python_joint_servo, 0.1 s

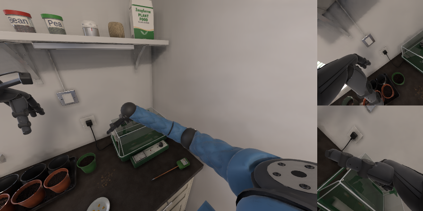R joints 57 23 -47 88 20 -85 35, 636 -189 233, 12 -17 -98, 99 2 11, 41, tips 122 11 54, 28 94 125, 6 44 75, -13 41 67. L joints 75 9 -30 88 27 -116 32, 582 134 441, 0 0 -100, -100 0 0, 96, tips 17 13 122, 29 -106 123, 6 -107 125, -18 -107 121. Torso joints 532. Camera 99 -52 654, 73 -50 -47, -57 -82 0
right.servo_j([1.000, 0.405, -0.818, 1.535, 0.344, -1.481, 0.619])
right.gripper.move(0.041)
right.move_thumb(0.122, 0.011, 0.054)
right.move_index(0.028, 0.094, 0.125)
right.move_middle(0.006, 0.044, 0.075)
right.move_ring(-0.013, 0.041, 0.067)
left.servo_j([1.317, 0.163, -0.517, 1.532, 0.475, -2.020, 0.563])
left.gripper.move(0.096)
left.move_thumb(0.017, 0.013, 0.122)
left.move_index(0.029, -0.106, 0.123)
left.move_middle(0.006, -0.107, 0.125)
left.move_ring(-0.018, -0.107, 0.121)
torso.move(0.532)

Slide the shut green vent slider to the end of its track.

right.servo_j([1.001, 0.401, -0.819, 1.524, 0.342, -1.474, 0.618])
right.move_index(0.028, 0.094, 0.124)
